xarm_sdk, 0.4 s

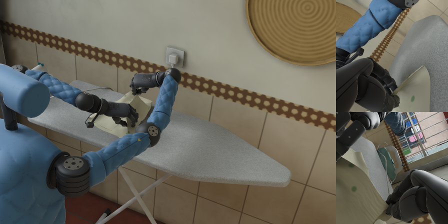R 722 -150 975, 34 43 -84, -35 89 31, 0, tips 16 43 123, 24 51 125, 6 47 125, -13 47 121. L 574 -202 914, 46 -23 -86, -35 84 -41, 5, tips 17 -38 122, 24 -58 124, 6 -61 124, -14 -58 121. Camera -645 -861 1930, 77 31 -56, 42 -91 7
right.set_servo_cartesian([722.5, -149.7, 975.4, 159.8, 26.6, -168.0])
right.set_gripper_position(0)
right.move_thumb(15.5, 42.5, 123.4)
right.move_index(23.8, 50.9, 125.1)
right.move_middle(5.6, 46.9, 124.5)
right.move_ring(-12.6, 47.4, 121.4)
left.set_servo_cartesian([573.8, -202.2, 914.2, -154.2, 17.9, -149.1])
left.set_gripper_position(48)
left.move_thumb(17.4, -37.6, 122.1)
left.move_index(24.5, -57.8, 123.8)
left.move_middle(5.6, -61.0, 124.0)
left.move_ring(-13.5, -58.0, 121.3)

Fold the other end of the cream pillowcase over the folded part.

right.set_servo_cartesian([722.4, -149.5, 975.4, 159.8, 26.6, -168.0])
right.move_thumb(20.4, 70.8, 109.5)
right.move_index(21.9, 32.1, 116.4)
right.move_middle(5.6, 38.5, 119.8)
right.move_ring(-13.0, 47.3, 121.4)
left.set_servo_cartesian([573.6, -198.7, 915.2, -154.2, 18.0, -149.1])
left.set_gripper_position(0)
left.move_thumb(17.1, -39.9, 123.8)
left.move_index(23.9, -51.7, 124.7)
left.move_middle(5.6, -52.9, 124.6)
left.move_ring(-12.2, -48.5, 120.9)
